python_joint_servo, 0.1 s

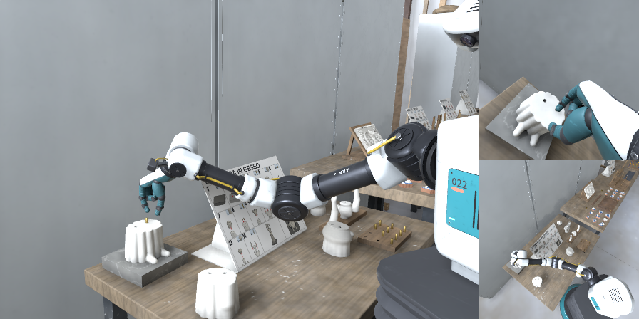R joints 43 47 72 16 -82 35, 528 -650 186, 1 -4 -100, 61 -79 4, 13, tips 15 27 124, 16 67 125, 6 43 70, -10 41 63, -22 40 57. Torso joints 256. Base. Camera 683 432 585, -36 -91 -22, -93 36 1
arm.servo_j([0.744, 0.824, 1.265, 0.280, -1.427, 0.612])
arm.gripper.move(0.013)
arm.move_thumb(0.015, 0.027, 0.124)
arm.move_index(0.016, 0.067, 0.125)
arm.move_middle(0.006, 0.043, 0.070)
arm.move_ring(-0.010, 0.041, 0.063)
arm.move_little(-0.022, 0.040, 0.057)
torso.move(0.256)
base.move(0.000, 0.000, 0.000)

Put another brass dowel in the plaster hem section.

arm.servo_j([0.573, 0.847, 1.539, 0.325, -1.577, 0.787])
arm.gripper.move(0.012)
arm.move_middle(0.006, 0.043, 0.071)
arm.move_ring(-0.010, 0.041, 0.064)
arm.move_little(-0.022, 0.040, 0.058)
